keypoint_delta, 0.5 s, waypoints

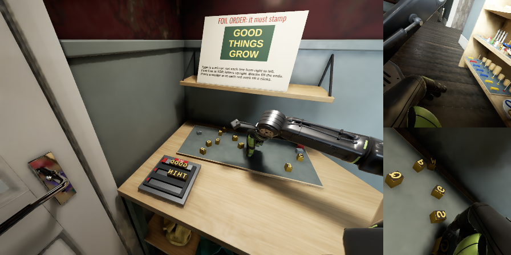R 248 412 497, 0 100 0, 21 0 98, 14, tips 15 26 124, 15 67 126, 6 44 74, -10 40 66, -21 39 59. L -307 897 -331, -18 56 -81, -96 6 26, 96, tips 15 12 123, 21 -106 124, 4 -106 125, -13 -107 122, -28 -104 102. Base. Head -26 31. Camera 1298, 0 51 86, 100 0 0

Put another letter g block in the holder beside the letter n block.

R500500500503500513497500487t502522493i503477492m500500497r500500497l501500497 L500500500500500500500500500 B500500500
